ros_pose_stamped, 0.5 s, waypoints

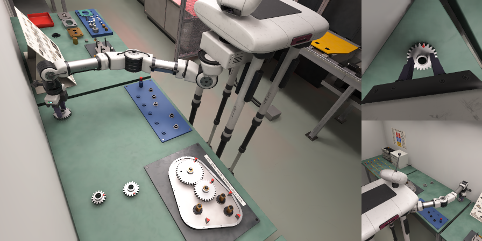R 898 -213 19, 0 0 -100, -53 -85 0, 41. Base. Camera 922 681 832, -45 -53 -72, -84 53 13
pose: {position: {x: 0.8976, y: -0.2131, z: 0.0190}, orientation: {x: 0.962, y: -0.273, z: -0.001, w: 0.001}}
gripper: {position: 0.0408}
base: {forward: 0.0000, left: 0.0000, turn_left: 0.000}

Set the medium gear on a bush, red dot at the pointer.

pose: {position: {x: 0.8959, y: -0.2120, z: 0.0250}, orientation: {x: 0.962, y: -0.273, z: -0.001, w: 0.001}}
gripper: {position: 0.0008}
base: {forward: -0.0001, left: 0.0001, turn_left: 0.000}
